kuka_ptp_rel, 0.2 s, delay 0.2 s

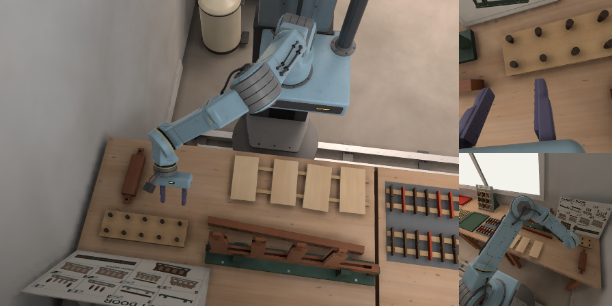R joints 11 56 -44 102 90 63 45, 591 -329 109, 65 0 -76, 0 -100 -1, 52. Torso joints 592. Base. Camera 940 -58 1287, -40 -8 -91, -14 99 -2

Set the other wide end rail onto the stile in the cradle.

PTP_REL {A1 2.48, A2 1.94, A3 -2.80, A4 -5.05, A5 -12.45, A6 2.48, A7 7.42}
